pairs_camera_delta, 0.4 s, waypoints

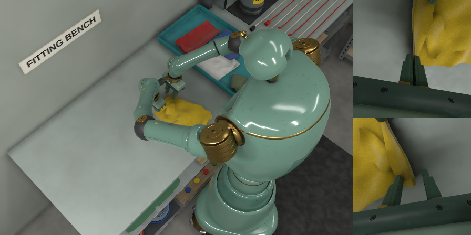R -29 -117 1830, -14 55 82, -72 -63 30, 37. L -93 -43 1783, 12 43 89, 72 59 -38, 2. Base. Camera 2330, 1 -49 -87

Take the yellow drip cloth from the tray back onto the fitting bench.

R: position x=-5 y=-9 z=+2 rotation rx=+2.4 ry=-2.0 rz=+1.1 grip=+3 | L: position x=-1 y=+0 z=+0 rotation rx=+0.1 ry=-0.1 rz=+0.0 grip=+2 | base forward=+0 left=+0 turn_left=+0.0
